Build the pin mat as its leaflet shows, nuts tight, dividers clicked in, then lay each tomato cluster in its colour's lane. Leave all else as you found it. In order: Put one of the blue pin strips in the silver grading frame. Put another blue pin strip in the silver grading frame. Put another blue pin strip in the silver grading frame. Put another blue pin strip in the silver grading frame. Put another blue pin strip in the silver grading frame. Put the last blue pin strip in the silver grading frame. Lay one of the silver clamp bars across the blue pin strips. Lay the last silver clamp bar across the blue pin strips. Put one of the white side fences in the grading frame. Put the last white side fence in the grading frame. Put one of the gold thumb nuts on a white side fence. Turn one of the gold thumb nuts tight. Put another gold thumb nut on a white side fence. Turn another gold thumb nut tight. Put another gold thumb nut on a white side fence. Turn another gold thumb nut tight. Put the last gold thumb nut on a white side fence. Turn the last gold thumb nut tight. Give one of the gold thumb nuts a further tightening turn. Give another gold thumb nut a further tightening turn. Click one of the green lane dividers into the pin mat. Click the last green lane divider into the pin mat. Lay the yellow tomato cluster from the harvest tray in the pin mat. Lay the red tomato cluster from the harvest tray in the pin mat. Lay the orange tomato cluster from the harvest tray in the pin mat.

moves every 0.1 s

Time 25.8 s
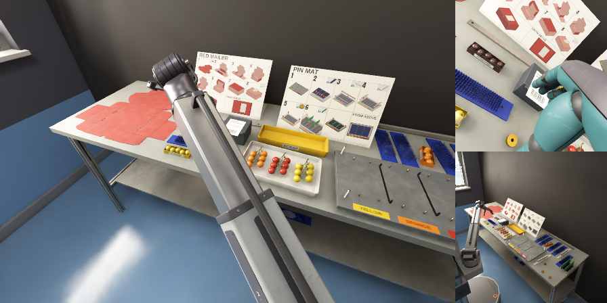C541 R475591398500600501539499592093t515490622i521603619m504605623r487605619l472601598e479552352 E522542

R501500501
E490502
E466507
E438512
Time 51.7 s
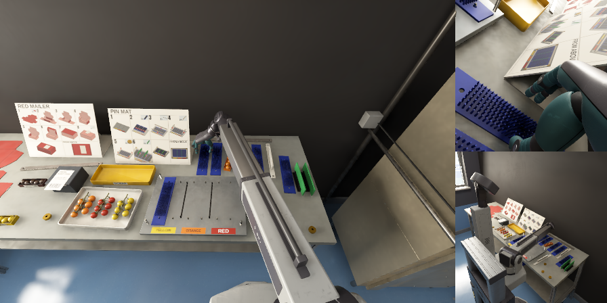C545 R468691441500600500400500502058t515511622i524584623m506584622r492532578l481532571e502639420 E501546

R497523503
R500521500
R501518500
R501510500
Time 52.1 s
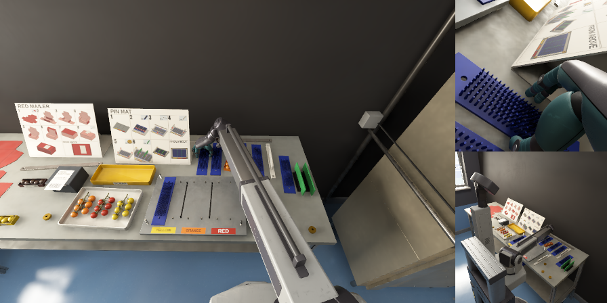C545 R467700442500600501400500502058t515511622i524584623m506584622r492532578l481532571e501647421 E501546

hold
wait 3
Rt500502500i500502500m500499501
Rt500505500i500499500m500495501
Rt500508500i500495499m500492500
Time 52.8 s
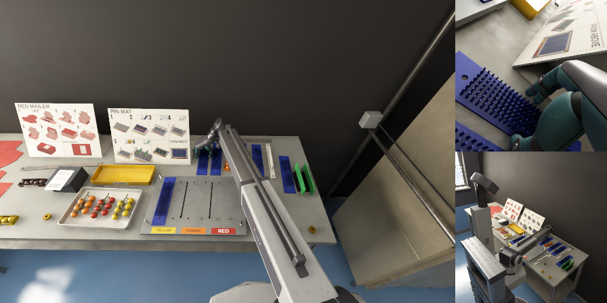C545 R467701442500600501400500502054t515514622i524584623m506581623r492532578l481532571e501648421 E501546

Rt500510500i500492500m500490500
Rt500508500i500492500m500492500
Rt500506500i500492500m500495500
Rt500493500m500500499
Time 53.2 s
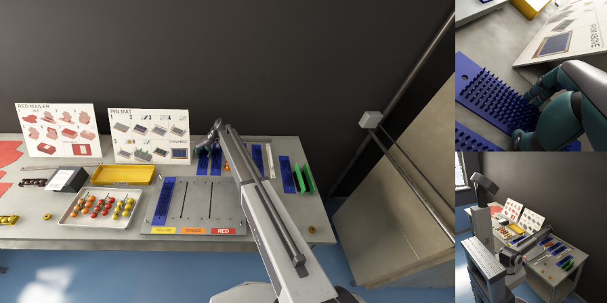C545 R467701442500600501400500502041t515519623i524575623m506575624r492532578l481532571e501648421 E501546

Rt500495499m500497499
Rt500504498i499494499m500494498r500499498l501500499
Rt501513497i499491498m500491498r500499496l502499496
Rt501518496i499489498m500491497
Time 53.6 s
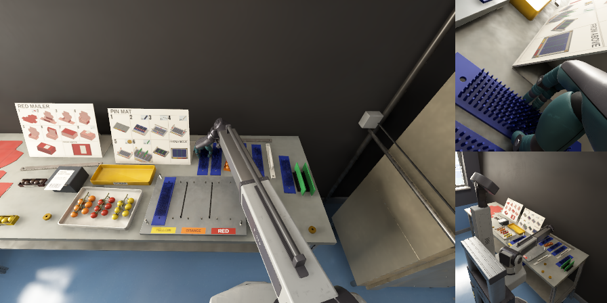C545 R467701442500600501400500502040t515517622i524572623m506572622r492531577l482532569e501648421 E501546

Rr500499496l502499496
Rt501517497i499490499m499491498r500499496l502499496
Rr500499496l501499496
Rr500499496l501499496
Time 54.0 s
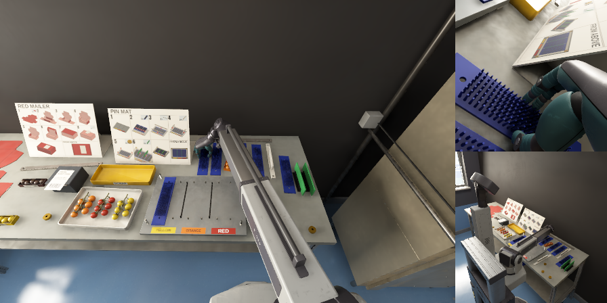C545 R467701442500600501400500502038t515517622i524571623m506571622r492530573l484530564e501648421 E501546

Rr500499496l501500496
Rr500499496
R501498501r500499496l500500498
R501488501r500499496l500500498
